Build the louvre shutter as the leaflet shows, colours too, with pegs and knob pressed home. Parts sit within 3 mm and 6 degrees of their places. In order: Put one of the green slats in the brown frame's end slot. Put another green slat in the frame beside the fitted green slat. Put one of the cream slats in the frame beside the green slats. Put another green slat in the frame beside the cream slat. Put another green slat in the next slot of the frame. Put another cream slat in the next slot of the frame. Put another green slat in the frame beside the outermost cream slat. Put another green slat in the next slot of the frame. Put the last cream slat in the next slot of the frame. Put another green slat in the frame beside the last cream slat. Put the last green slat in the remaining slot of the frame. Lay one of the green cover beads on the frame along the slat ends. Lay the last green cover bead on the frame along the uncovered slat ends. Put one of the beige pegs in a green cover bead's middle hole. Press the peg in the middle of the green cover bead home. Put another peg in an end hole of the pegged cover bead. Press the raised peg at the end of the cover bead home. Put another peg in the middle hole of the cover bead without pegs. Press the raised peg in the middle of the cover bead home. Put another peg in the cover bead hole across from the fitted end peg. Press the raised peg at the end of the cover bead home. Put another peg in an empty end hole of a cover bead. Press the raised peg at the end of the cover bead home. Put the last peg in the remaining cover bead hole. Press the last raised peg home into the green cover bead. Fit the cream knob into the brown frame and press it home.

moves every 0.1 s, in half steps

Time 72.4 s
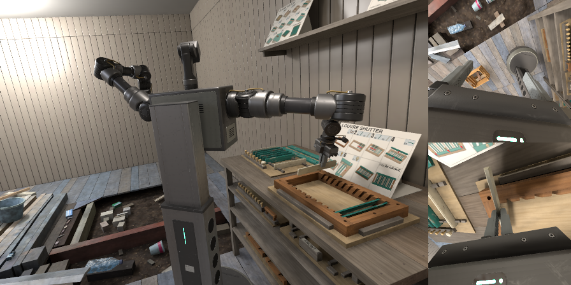C514 R619615539492596526525527407007e607534461 L384544652500600500592500460110e347465603

R508498384518498504500e404526396
R504498384518498504500e404518410
R502500384518500506500e411508425
R500498383518498506500e418498437
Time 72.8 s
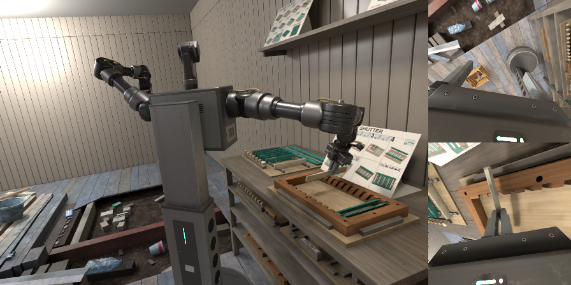C514 R620614513488592538525540412007e588538442 L384544653500600500592500460110e347465603

R500498383516498506500
R502498382514498503500e445460462
R506498382514500503500
R510498382512500503500
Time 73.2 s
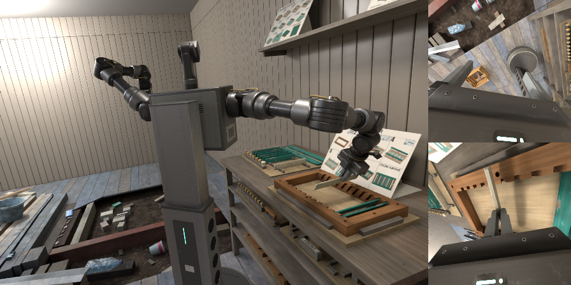C514 R621614490485587548525550417007e577532434 L384544653500600500592500460110e346465603

R512500383510500503500
R511502389510498503500
R512508405508498503500
R509514431506500501500
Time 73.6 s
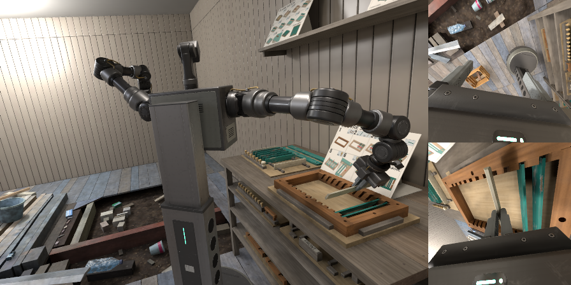C514 R623614469483583554524556421007e578526435 L384544652500600500592500460110e346465603

R504518460502500500500
R502518482
R501514494
R500508498
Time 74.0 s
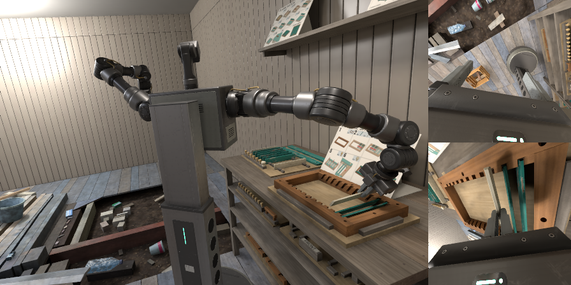C514 R624618463483582555524557422007e581527436 L384544653500600500592500460110e346465603

hold
hold
hold
R497510508
R495520514
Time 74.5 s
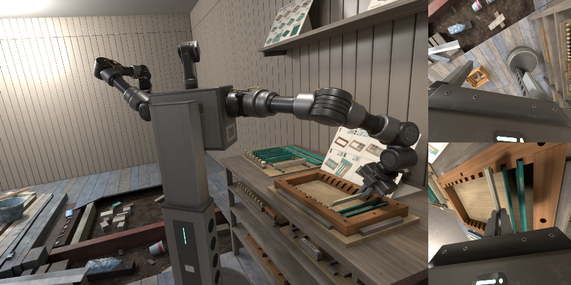C514 R624618463483582555524557422007e581528436 L384544653500600500592500460110e346465603

R494526516
R494522516
R495520514
R494522516
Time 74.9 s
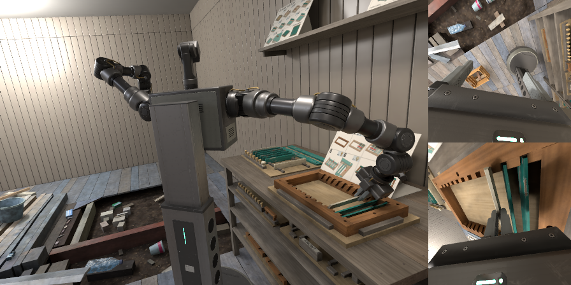C514 R623623467483582555524557422007e580531436 L384544653500600500592500460110e346465603

R494526518e498526500
R494530521e498530500
R494526518e498528500
R495520514e498518500
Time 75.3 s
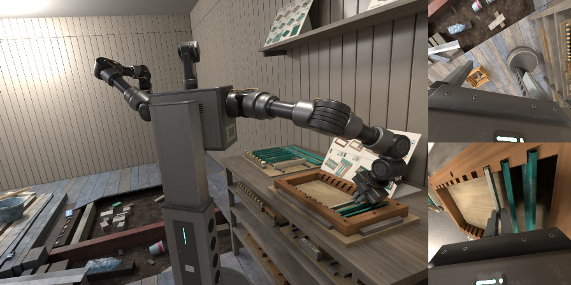C514 R622628470483582555524557422007e580536436 L384544653500600500592500460110e347465603

R497510508
hold
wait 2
R500500500500500500500
hold
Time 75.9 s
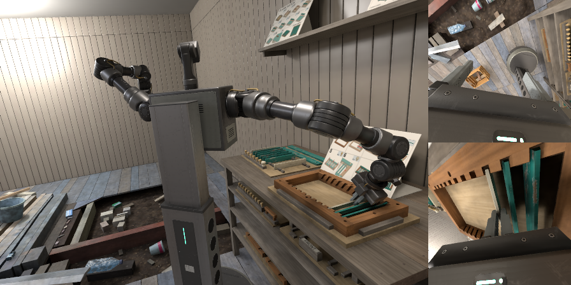C514 R621629471483582554524557422007e580537436 L384544653500600500592500460110e347465603

hold
hold
R500500502500500500510
R500500502500500500506
hold
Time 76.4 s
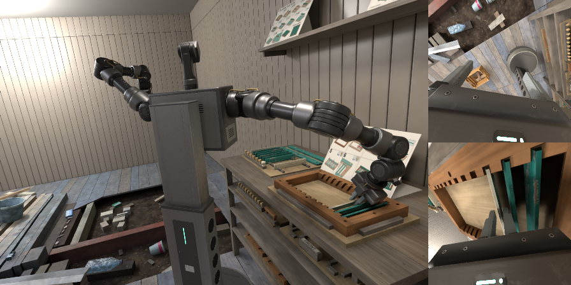C514 R621629471483582554524557422016e580537436 L384544652500600500592500460110e347465603

hold
R500500498
R503490492
R503478486
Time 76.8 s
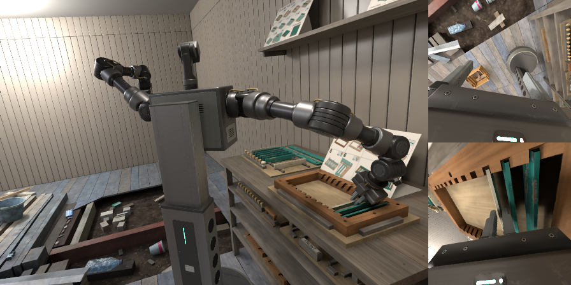C514 R622628470483582554524557421013e580537436 L384544653500600500592500460110e347465603

R506462479
R509448473
R506444482
R500446504502500500503
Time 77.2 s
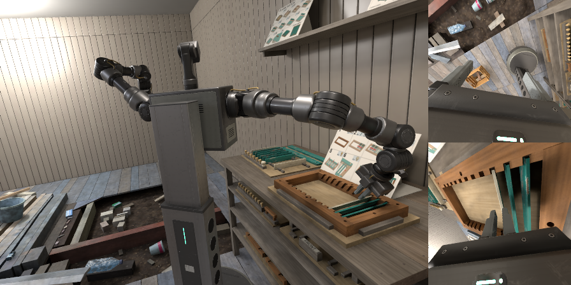C514 R623619467483582554524557421013e580530436 L384544653500600500592500460110e347465603

R494462542500500500500
R492476576496500500505
R494492602494500499500e488526497
R497502614492502497505e504538500
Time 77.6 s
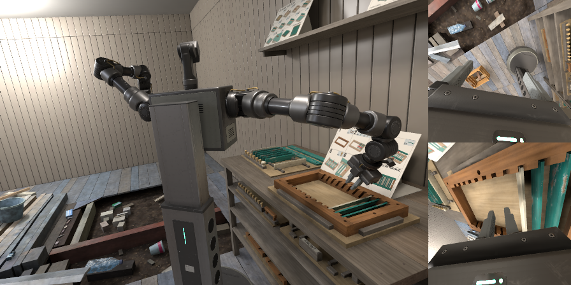C514 R621615481483584552524555420026e577529434 L384544653500600500592500460110e347465603

R500508617492502497500e517538512
R498508618492500497504e530536521
R496508618492500497500
R492508620492500497500
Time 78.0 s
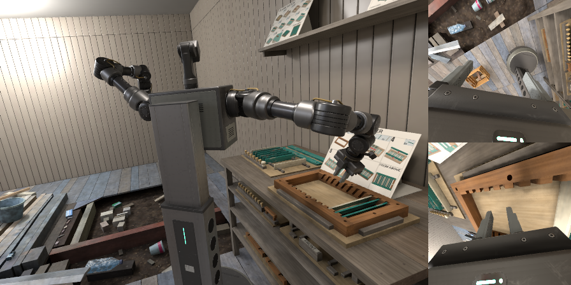C514 R621617504485587547525549417030e582536437 L384544652500600500592500460110e346465603

R490506618490502497500
R488504615488502497500e567512553
R486502617486502497500e572506562
R486502617486500497500e583496577
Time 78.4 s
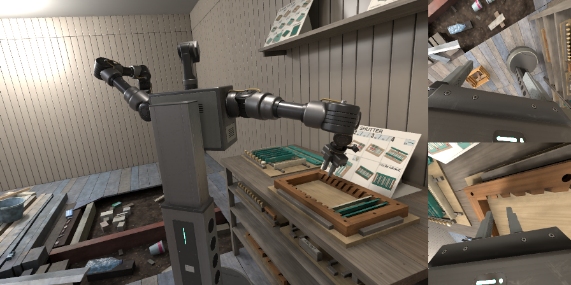C514 R618618527488591540525542413030e594539447 L384544652500600500592500460110e346465603

R484500617486500497500e587486591
R482502617486502495500
R480500617486502495500
R480500615486502497500
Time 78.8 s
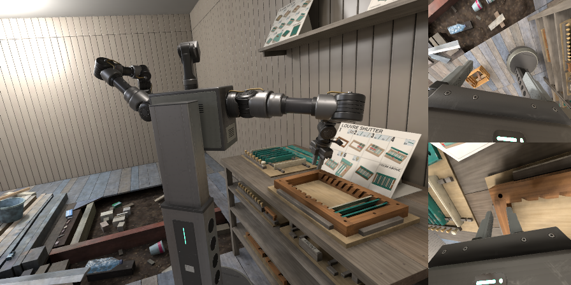C514 R615618549491595531525532409030e611534467 L384544653500600500592500460110e347465603

R478498614486500497500
R476500616486500497500
R475502614486502497500
R475500614484502496500
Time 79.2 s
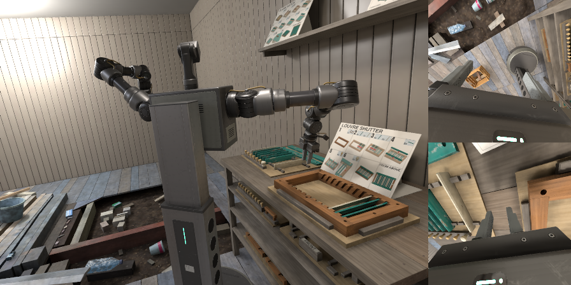C514 R610618572493597522525523406030e623525498 L384544653500600500592500460110e347465603

R476498614484502494500
R476498616486500495500
R476500614486500497500
R478500616488500497500
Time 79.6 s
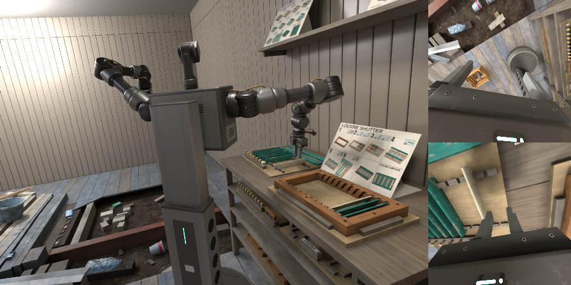C514 R606618594496599512525513404030e624521530 L384544653500600500592500460110e347465603

R480500617488502497500
R482498617490502497500
R482498617492500497500
R482498617492500497500
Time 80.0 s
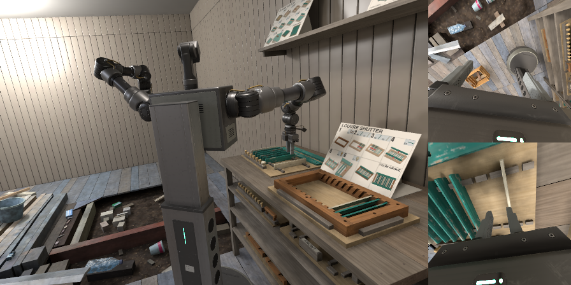C514 R602618617498600506525506403030e616520557 L384544653500600500592500460110e347465603

R485504613492500497500
R485508605492502495500e422510615
R489518585494502495500e428512595
R492526560496500498500e443522567
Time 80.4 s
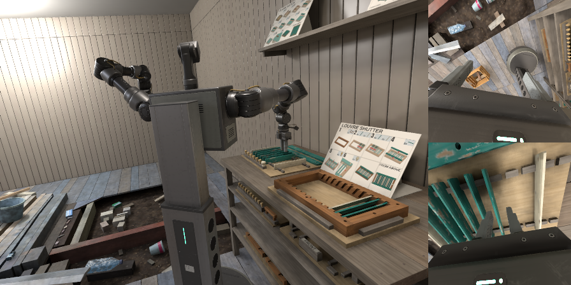C514 R599620636500600500524500403030e602522579 L384544653500600500592500460110e347465603

R497528532
R501526512
R504516502
R502510500
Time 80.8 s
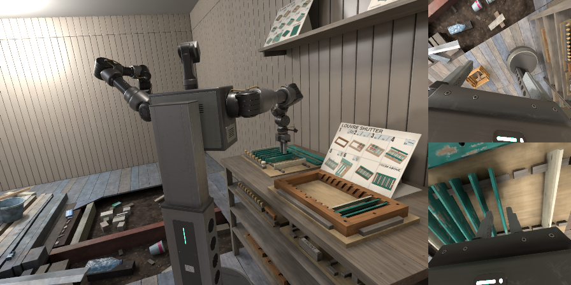C514 R599625638499600500524500403030e597527584 L384544653500600500592500460110e347465603

R500504500
hold
hold
hold
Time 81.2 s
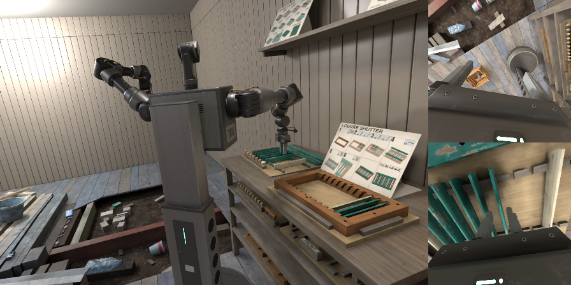C514 R599625639500600500524500403030e597527584 L384544653500600500592500460110e347465603

hold
hold
R500518500
R498536500
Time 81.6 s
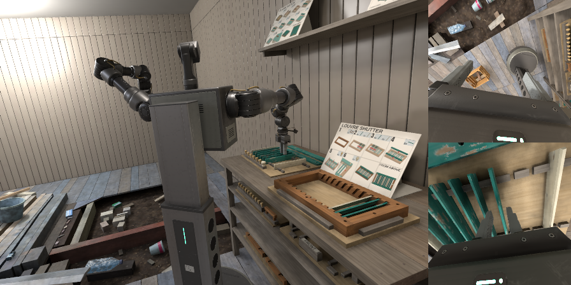C514 R599627638500600500524500403030e597527584 L384544653500600500592500460110e347465603

R498542498
R500532500
R502520498
hold
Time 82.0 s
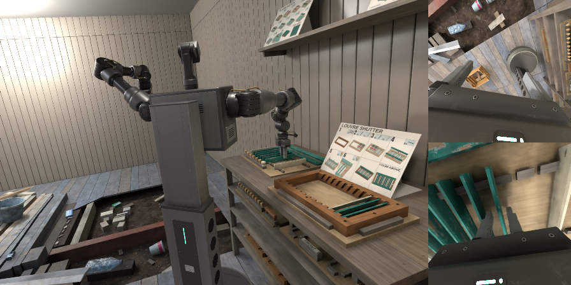C514 R599633638500600500524500403030e596532585 L384544653500600500592500460110e347465603

hold
R498498500500500500470
hold
R500500500
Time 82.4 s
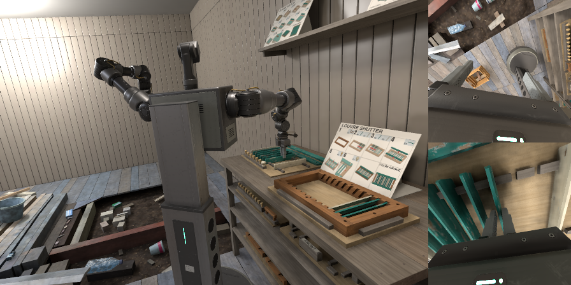C514 R599633638500600500524500403008e596532585 L384544653500600500592500460110e347465603

hold
hold
hold
R500496500
R500476500
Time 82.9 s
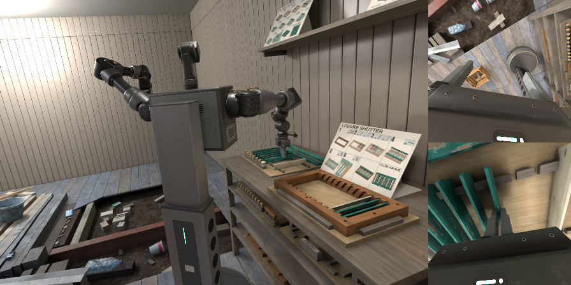C514 R599633638500600500524500403007e596532585 L384544653500600500592500460110e347465603

R500450500
R500424498
R501414490
R503430470502500500500
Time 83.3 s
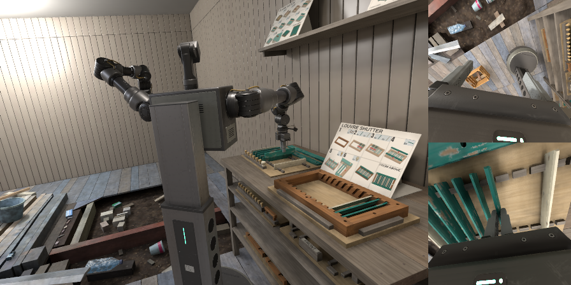C514 R599620638500600500524500403007e599524582 L384544653500600500592500460110e347465603

R507458446504500502500
R512484417506500503500e563476416
R517496393508500503500
R516500379508498503500
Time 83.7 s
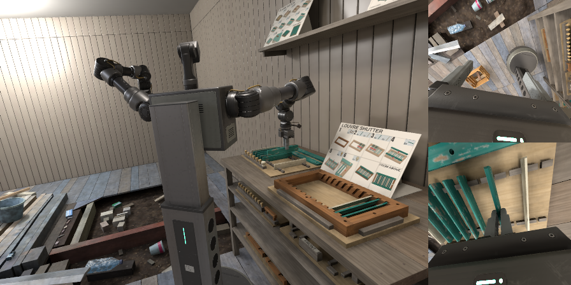C514 R601615624499600504524504403007e610518567 L384544653500600500592500460110e347465603

R517498375510498505500
R517498375510498505500
R518500377510500503500
R520500379510500503500
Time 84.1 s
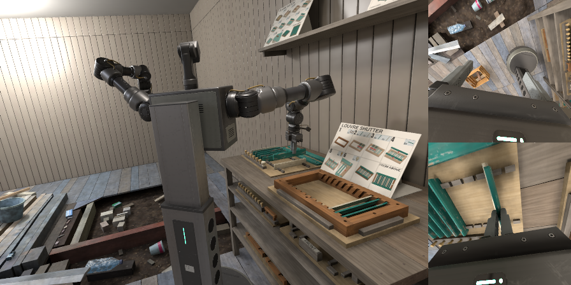C514 R605615600497599511525511404007e622519539 L384544653500600500592500460110e347465603

R522500380512500505500e522514343
R524500380514498505500e508518336
R524500380516498506500e495524325
R524498380516498504500
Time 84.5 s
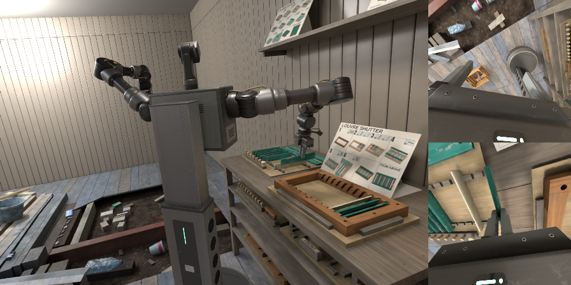C514 R609615577494598520526521406007e625523508 L384544653500600500592500460110e347465603

R524498380516500504500
R524500380516498504500
R522500382516498506500
R522500380514498505500e418548353
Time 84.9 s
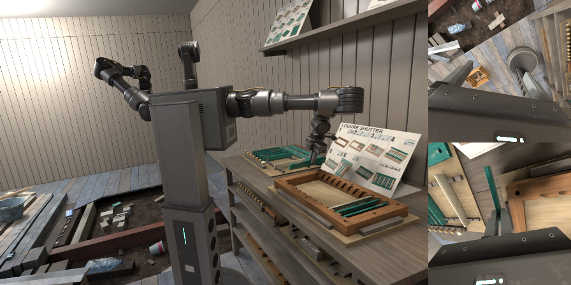C514 R614615553491595530526532409007e615531474 L384544653500600500592500460110e346465603

R520498379514500505500
R520498379514500503500
R518498379514500503500
R516500379514498503500e410514415
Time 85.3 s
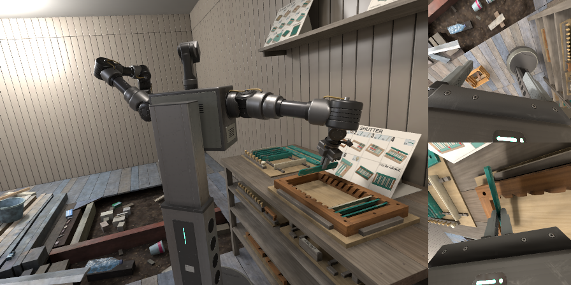C514 R618614533489592538525540412007e598537451 L384544652500600500592500460110e347465603

R514498379514498503500e419506430
R512498379514498503500e427498442
R510500376512500503500e438488454
R506500376510500503500e447482463
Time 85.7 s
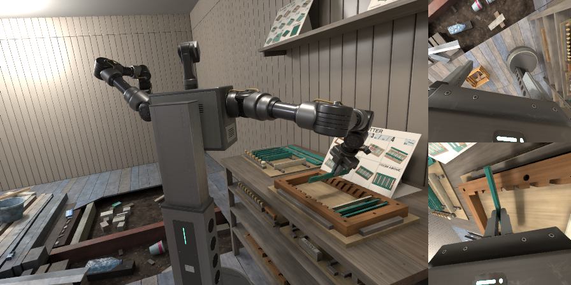C514 R621614506485587547525550417007e583537438 L384544653500600500592500460110e346465603

R504500378508500503500e457472472
R500500375508498503500e468468479
R500500381508498503500e483472486
R500506400508500503500
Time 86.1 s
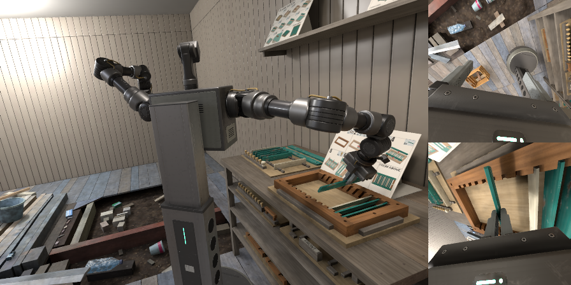C514 R621614482484584552525555420007e576532434 L384544653500600500592500460110e347465603

R500514424506500503500
R499518454
R500518476
R501514492
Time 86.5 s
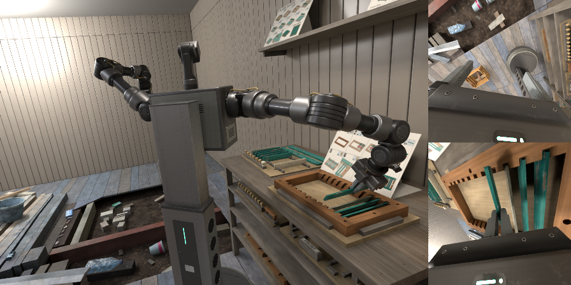C514 R621616472483582555524558422007e577531434 L384544652500600500592500460110e347465603

R500510500
hold
hold
hold
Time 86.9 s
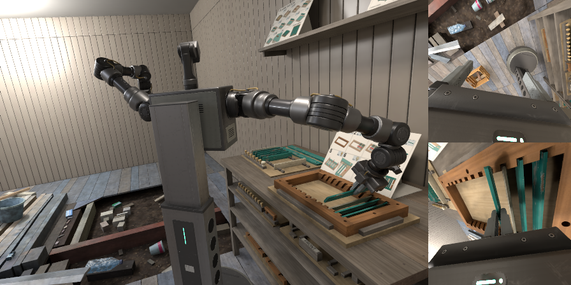C514 R621618471483582555524557422007e577531434 L384544653500600500592500460110e347465603

R497510506
R495520512
R492524515
R494520516
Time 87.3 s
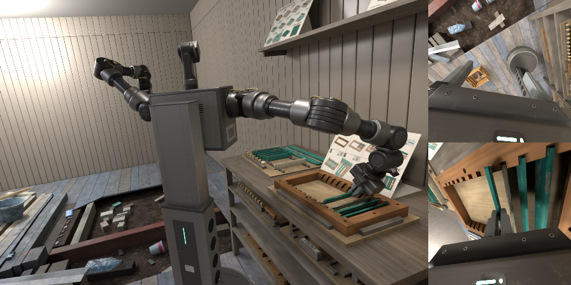C514 R620622473483582555524557422007e577534434 L384544653500600500592500460110e347465603

R497520514
R495522514
R494526518
R494530521
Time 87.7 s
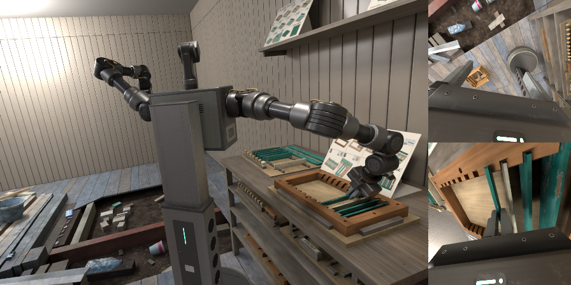C514 R619626476483582555524557422007e577537435 L384544653500600500592500460110e347465603

R494528520
R495520514
R497510506
hold
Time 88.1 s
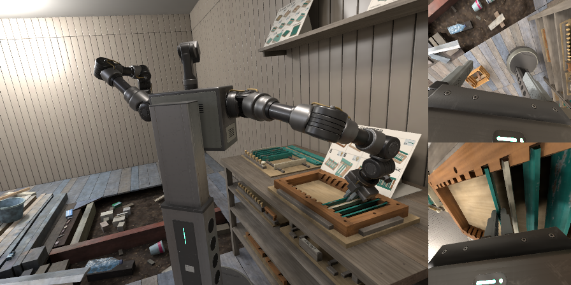C514 R619630479483582555524557422007e577540435 L384544653500600500592500460110e347465603

R500502502
hold
hold
R500500500
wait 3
R500500500500500500510
R500500500500500500506
hold
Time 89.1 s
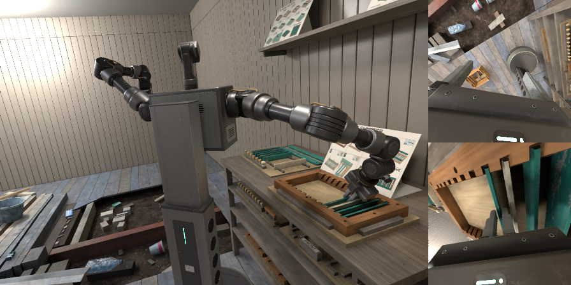C514 R619630479483582555524557422016e577540435 L384544653500600500592500460110e347465603

hold
R502496498
R503484490
R506468482
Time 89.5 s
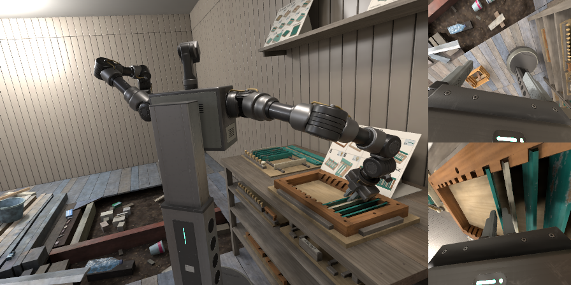C514 R619628478483582554524557422013e577539435 L384544653500600500592500460110e347465603

R507452473
R506444477
R501446492
R498454524500500500503
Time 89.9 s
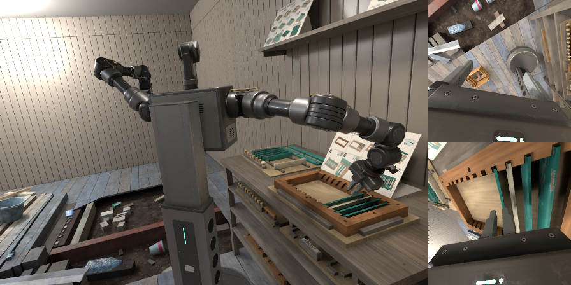C514 R620618475483582554524557421013e576531434 L384544653500600500592500460110e347465603

R496468560498500500500
R499484590496500498508e498520502
R503498609494500497500e515534512
R506506619492500497504e532538521
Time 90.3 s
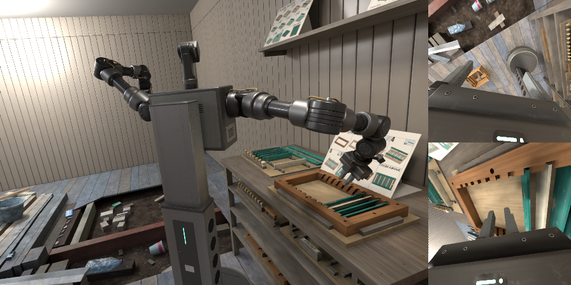C514 R620615492484584552525554420025e576534434 L384544653500600500592500460110e347465603

R506510619490502499500e545532531
R504510623490502497505e553528537
R498506620492500497500e558524544
R492504620492500497500
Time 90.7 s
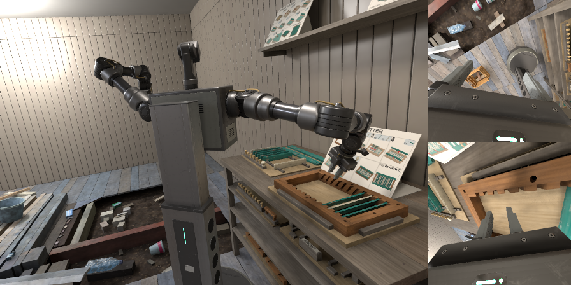C514 R620617515485587546525549416030e586539441 L384544653500600500592500460110e347465603

R488504619490502497500
R484504617486502497500
R478504616486500497500e584492585
R474502616486500497500
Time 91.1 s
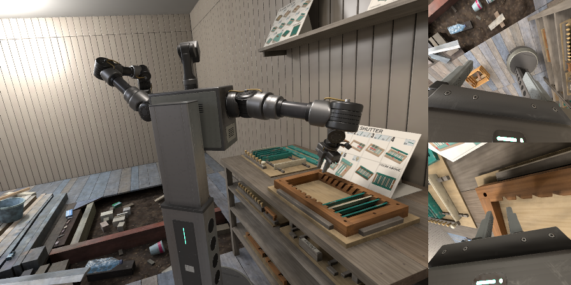C514 R616618538488591539525540412030e601539454 L384544653500600500592500460110e347465603

R475500614486502495500
R474500616486502495500
R472500616486502497500
R473500614486502497500e566450659
